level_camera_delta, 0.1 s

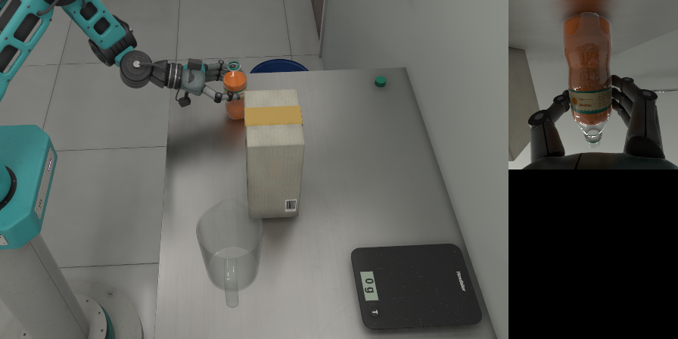R -55 888 984, 96 26 5, -5 0 100, 48, tips 0 -35 122, 19 27 123, 0 28 123, -19 27 123. Camera 976, -1 77 63, 100 1 0

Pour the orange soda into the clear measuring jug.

R500493500500500500485t500523494i500486497m500486497r500487497
